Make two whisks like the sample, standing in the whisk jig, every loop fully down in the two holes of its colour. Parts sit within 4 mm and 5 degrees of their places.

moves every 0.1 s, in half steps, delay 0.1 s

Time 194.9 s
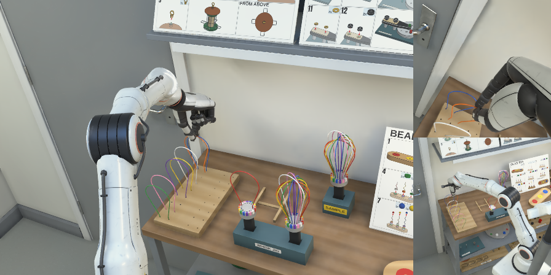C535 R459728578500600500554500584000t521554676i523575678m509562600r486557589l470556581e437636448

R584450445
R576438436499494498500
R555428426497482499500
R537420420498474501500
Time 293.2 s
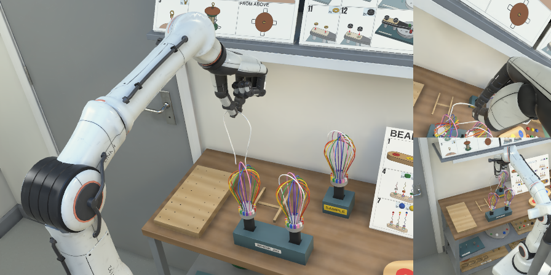C535 R496665509498600502570500571000t522556676i524576678m509562598r486558587l469557578e431619390

R499520498500522500500
R499520498500522500500
R501520497500520500500
R499528498
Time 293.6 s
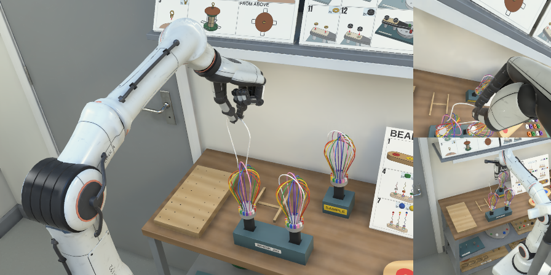C535 R496669509498600502580500560000t522556676i524576678m509562598r486558587l469557578e431619390

R499538498
R498550497497498499500
R499560494499496498500
R499568494500494500500
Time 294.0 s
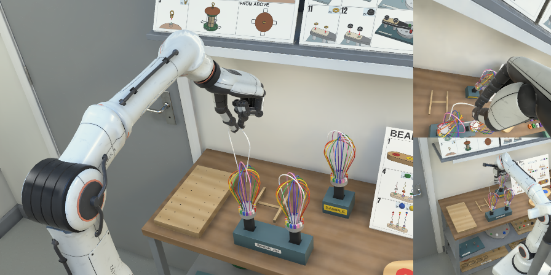C535 R496676509498600502584500555000t522556676i524576678m509562598r486558587l469557578e431619390

R499568494500494500500
R499558494502496499500
R498548497
R499532498502498499500
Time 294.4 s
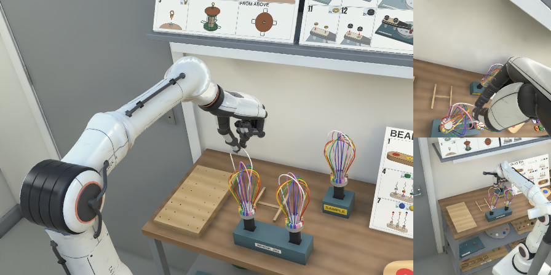C535 R495693508498600501581501558000t522556676i524576678m509562598r486558587l469557578e431619389

R499524498500498500500
R501514497
R501510497
hold
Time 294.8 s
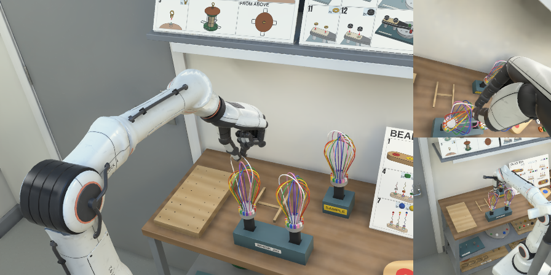C535 R495698508498600502581501559000t522556676i524576678m509562598r486558587l469557578e431619389

hold
hold
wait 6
R500500500
R502502499
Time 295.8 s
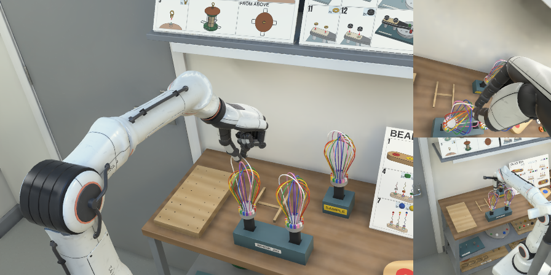C535 R495699508498600502581500559000t522556676i524576678m509562598r486558587l469557578e431619389

R503502501
R503502501
R503502501
R503502498
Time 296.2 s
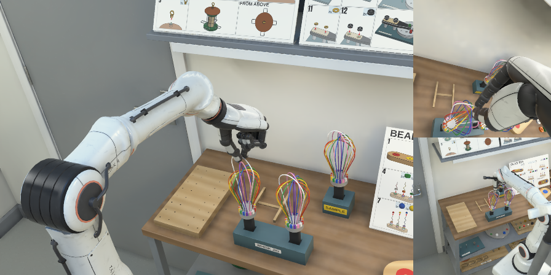C535 R496700508498600502581500559000t522556676i524576678m509562598r486558587l469557578e431619390

hold
R502500499
R500504500
R500506500
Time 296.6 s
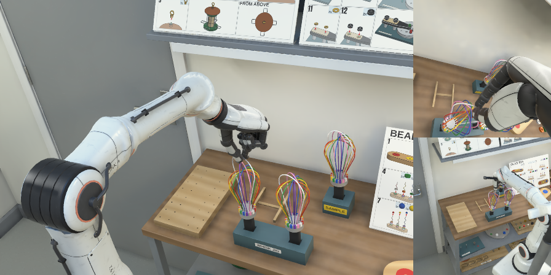C535 R496700508498600502581500559000t522556676i524576678m509562598r486558587l469557578e431619390

R500506500
R502506499
R501508497
R499508498
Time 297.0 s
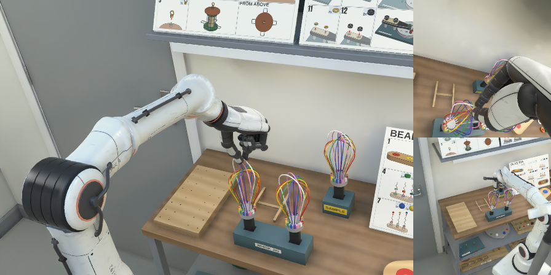C535 R496702508498600502581500559000t522556676i524576678m509562598r486558587l469557578e431619390

R500506500
R503506501t500502500m500500499
R503508501t500501500i500499500m500500499
R503508501t500499500i500501500m500500501
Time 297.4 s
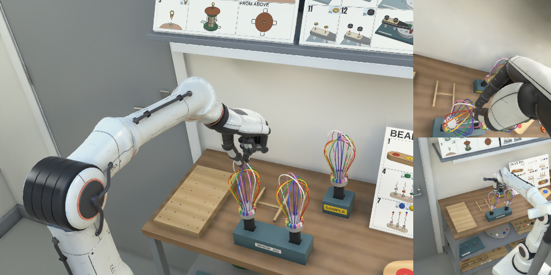C535 R497704508498600502581501559000t522555677i524575678m509562597r486558587l469557578e431619391

R503504501i500502500m500500501
R502502499t500498500i500502500
Rt500498500i499503500
Rt500495500i499506500m500500501r500500502l500500501
